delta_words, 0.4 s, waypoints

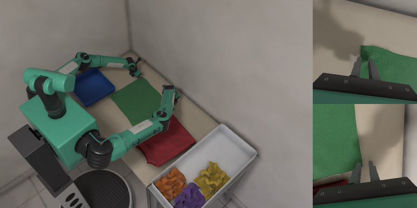R 125 1506 1162, 18 97 15, 75 -24 62, 21. L -145 1506 1445, 26 94 21, 66 -1 -75, 19. Base. Camera 1543, 0 79 61, 100 0 0

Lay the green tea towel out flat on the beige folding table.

R left 2 up 36 away 5 tipnear 1 tipleft 1 open 8 L up 35 away 6 tipnear 3 ccw 6 tipright 1 open 9 B500500500
